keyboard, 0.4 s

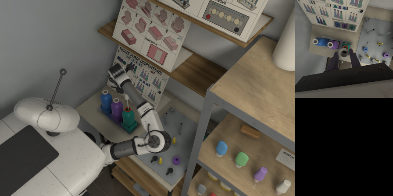R -120 1091 930, 10 95 29, 96 -1 -30, 32. Base. Camera 1423, 0 78 63, 100 1 0

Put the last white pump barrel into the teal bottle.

> d1 f75 x32
